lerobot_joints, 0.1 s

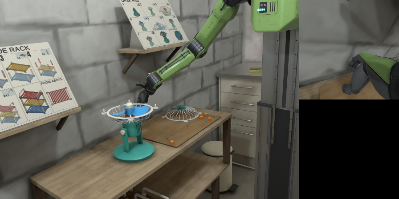R joints -9 44 67 -69 131, 291 -645 152, 22 -24 -95, -53 -84 9, 49, tips 15 15 124, 24 79 125, 7 79 125, -10 40 66. Torso joints 942. Base. Camera 1180 539 613, -61 -75 -27, -76 64 -7
{"j1.pos": -9.4, "j2.pos": 44.3, "j3.pos": 67.0, "j4.pos": -68.7, "j5.pos": 130.8, "grip.pos": 51, "thumb_x.pos": 14.6, "thumb_y.pos": 14.9, "thumb_z.pos": 123.8, "index_x.pos": 23.8, "index_y.pos": 78.7, "index_z.pos": 125.1, "middle_x.pos": 6.6, "middle_y.pos": 78.9, "middle_z.pos": 125.0, "ring_x.pos": -9.8, "ring_y.pos": 40.1, "ring_z.pos": 65.7, "t1.pos": 942.2, "forward.pos": 0.0, "left.pos": 0.0, "turn_left.pos": 0.0}

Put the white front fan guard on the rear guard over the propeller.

{"j1.pos": -9.8, "j2.pos": 44.5, "j3.pos": 67.2, "j4.pos": -68.6, "j5.pos": 131.2, "grip.pos": 51, "thumb_x.pos": 14.7, "thumb_y.pos": 14.9, "thumb_z.pos": 123.8, "index_x.pos": 23.7, "index_y.pos": 79.5, "index_z.pos": 124.9, "middle_x.pos": 6.6, "middle_y.pos": 78.8, "middle_z.pos": 124.9, "ring_x.pos": -9.8, "ring_y.pos": 40.1, "ring_z.pos": 65.8, "t1.pos": 942.2, "forward.pos": -4.8, "left.pos": 0.2, "turn_left.pos": -4.5}
